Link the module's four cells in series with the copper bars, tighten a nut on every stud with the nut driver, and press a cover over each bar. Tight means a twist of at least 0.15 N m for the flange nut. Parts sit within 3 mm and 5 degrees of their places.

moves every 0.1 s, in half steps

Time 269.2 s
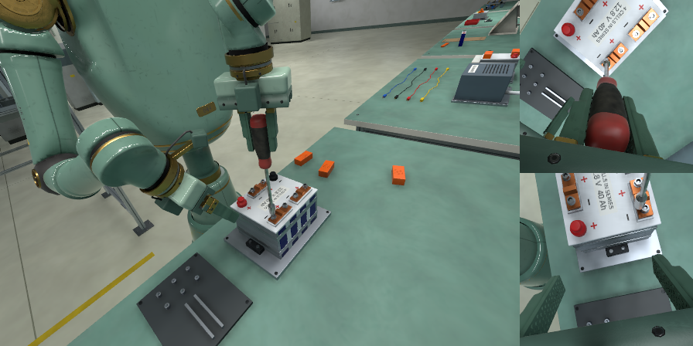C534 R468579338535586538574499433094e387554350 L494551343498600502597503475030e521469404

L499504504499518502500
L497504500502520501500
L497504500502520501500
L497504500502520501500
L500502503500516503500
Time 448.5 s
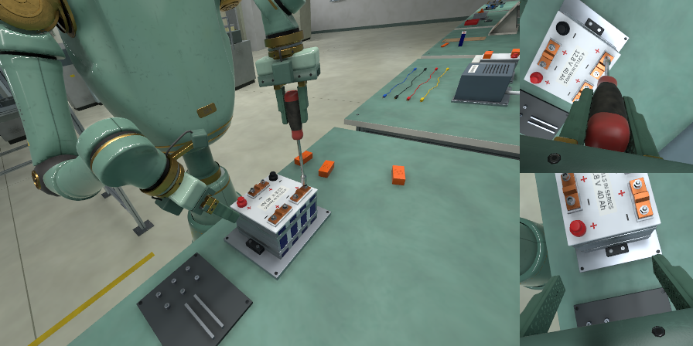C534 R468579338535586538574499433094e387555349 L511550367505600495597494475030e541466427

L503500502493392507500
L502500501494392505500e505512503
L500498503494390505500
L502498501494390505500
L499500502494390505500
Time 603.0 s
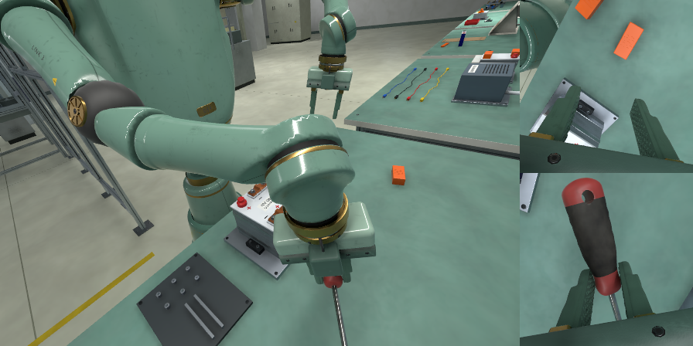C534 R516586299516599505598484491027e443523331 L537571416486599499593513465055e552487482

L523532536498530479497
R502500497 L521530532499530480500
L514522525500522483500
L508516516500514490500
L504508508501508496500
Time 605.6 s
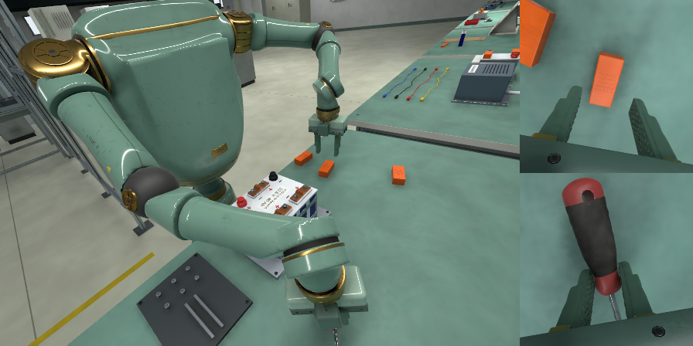C534 R516616298516599504598484492027e443559330 L541607423499600500584501446052e551527490

R499500502
hold
hold
R499504502
R500508503
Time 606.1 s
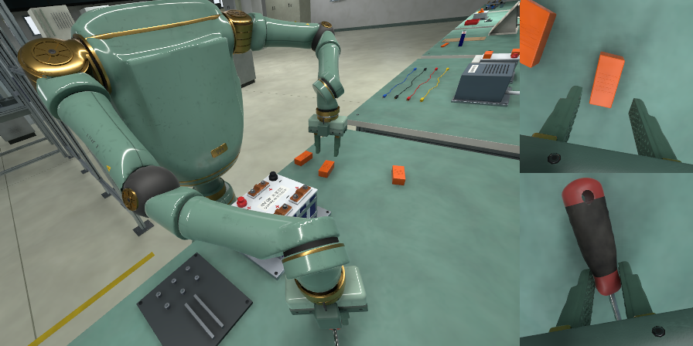C534 R516617298516599504598484492027e443559330 L541608423499600500584501446052e551527490

R502516501
R502520501
R500522500
R499520502
R499516502
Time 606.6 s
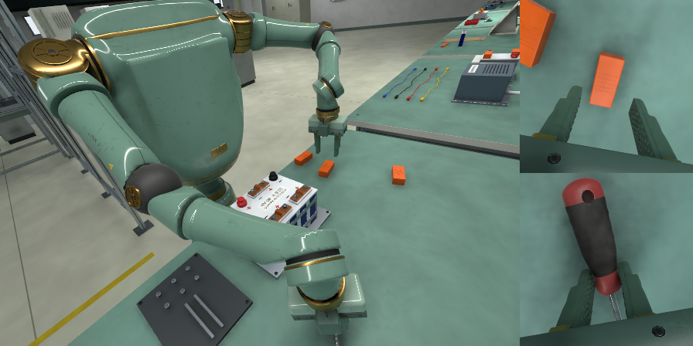C534 R517622298516599504598484492027e444558331 L541608423499600500584501446052e551528490

R499512502
hold
R498500499
hold
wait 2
R500500500
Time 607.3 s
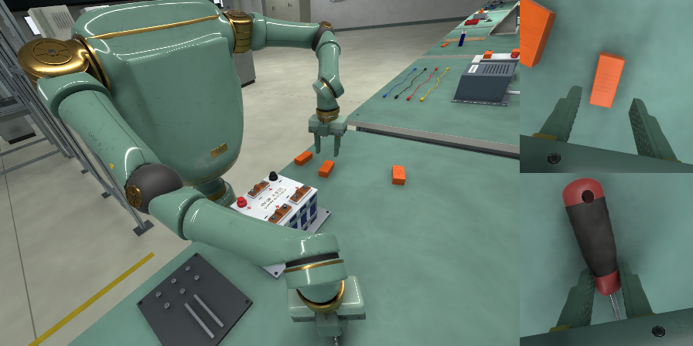C534 R516624298516599504598484492027e444558331 L541608423499600500584501446052e551528490

hold
R500500500
R500500500
R500502500
hold
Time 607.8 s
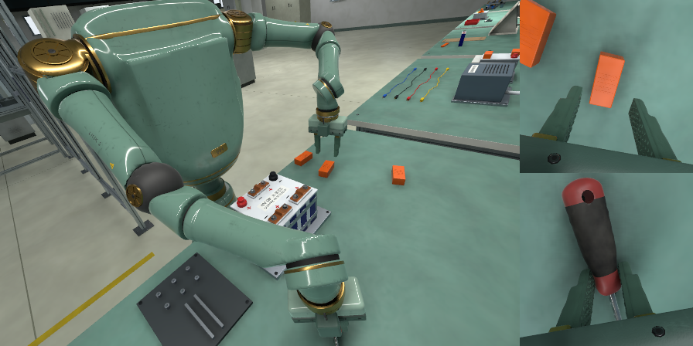C534 R517624298516599504598484492027e445558331 L541608423499600500584501446052e551528490

R500502500
hold
hold
R499500502
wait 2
R500498500500500500515
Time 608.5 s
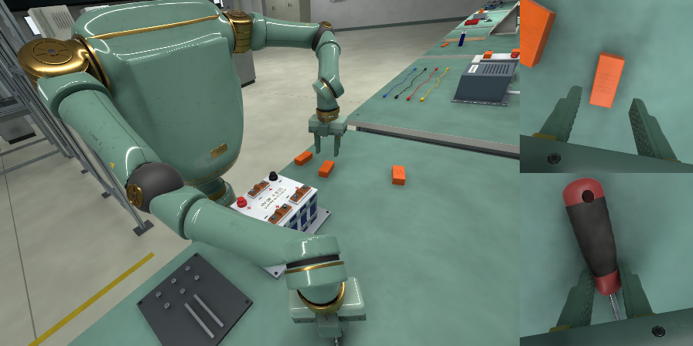C534 R517625298516599504598484492027e445558331 L541608423499600500584501446052e551528490

R500498500500500500511
hold
hold
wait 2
R497494500
R494480501
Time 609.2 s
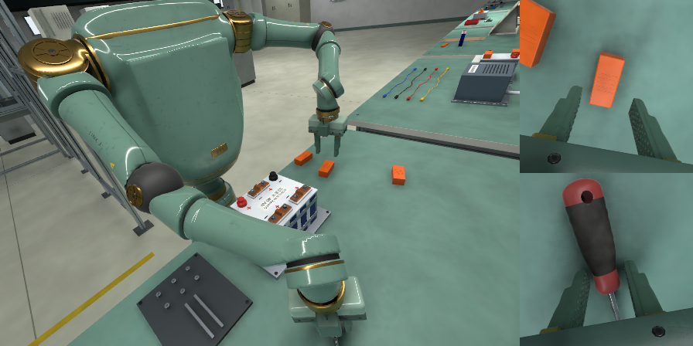C534 R517624298516599504598484492038e445558331 L541608423499600500584501446052e551528490

R493464500
R493450500
R489442502
R482440505
R471446506504502501505
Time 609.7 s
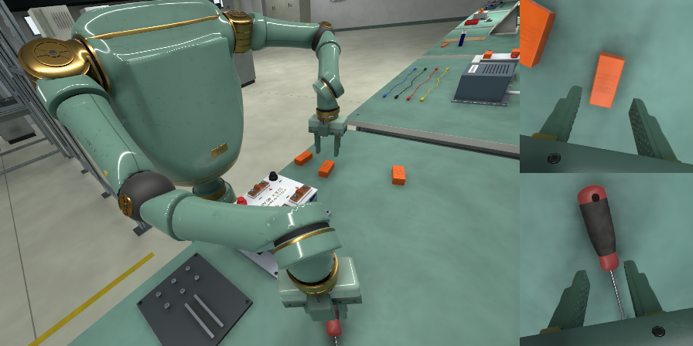C534 R513610299517599503598484492040e440561330 L541608423499600500584501446052e551528490

R461456510510506500500
R452466513516512499505
R445472512518516498500
R441476515520516497505
R438476515520516497500
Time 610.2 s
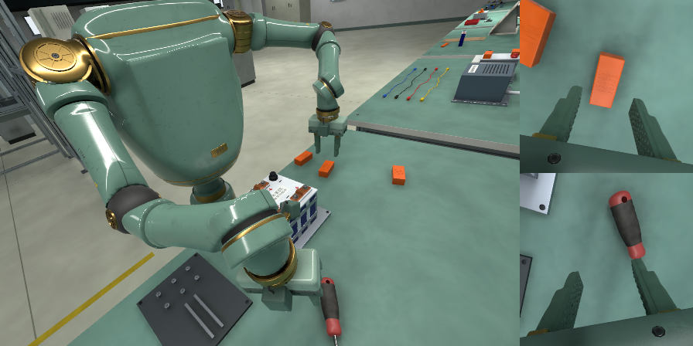C534 R500602301521597514596483478053e431568330 L541608423499600500584501446052e551528490

R438476515518514498505
R439476513518514498500e442512481
R440476516520514499505e430502468
R438474518520516499500e418492460
R440474519521516498505e416488460
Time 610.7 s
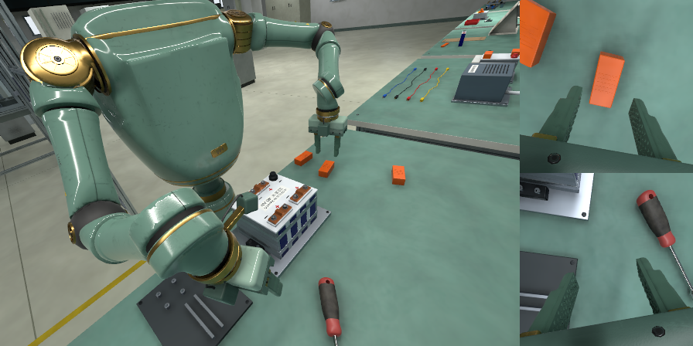C534 R485595305525593526592485463068e414571325 L541608423499600500584501446052e551527490

R440474519520514497500
R440474519520514497505
R440472519521514498500
R443472518521516498505
R445474515520516497500
